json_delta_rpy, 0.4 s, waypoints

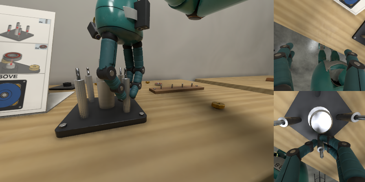R 318 -156 57, 1 -3 -100, 36 -93 3, 4, tips 0 -12 145, 12 9 146, -12 9 146. L 330 149 179, 0 0 -100, 0 -100 0, 126, tips 0 75 145, 12 -74 147, -12 -74 147. Base. Camera 170 -60 103, 74 -62 -26, -65 -76 0

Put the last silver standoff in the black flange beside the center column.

{"right": {"position": {"x": 0.9, "y": 1.1, "z": 12.1}, "rotation": {"roll": -0.4, "pitch": -0.1, "yaw": -0.2}, "grip": 0.10, "thumb": {"thumb_x": 0.0, "thumb_y": -5.1, "thumb_z": -0.4}, "index": {"index_x": 0.0, "index_y": 5.4, "index_z": 0.2}, "middle": {"middle_x": 0.0, "middle_y": 5.4, "middle_z": 0.3}}, "left": {"position": {"x": 0.8, "y": -0.6, "z": 0.0}}}
